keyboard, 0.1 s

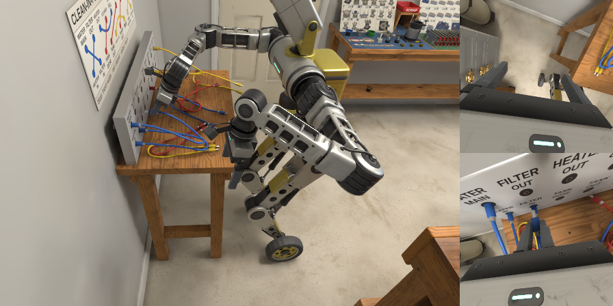R -259 653 908, -53 85 -1, -1 0 100, 15. L 24 578 550, -19 98 -3, -15 0 99, 110. Base. Camera 1590, 3 69 73, 100 -4 0

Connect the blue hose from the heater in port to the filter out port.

R> a4 r1 s1 q1 x15
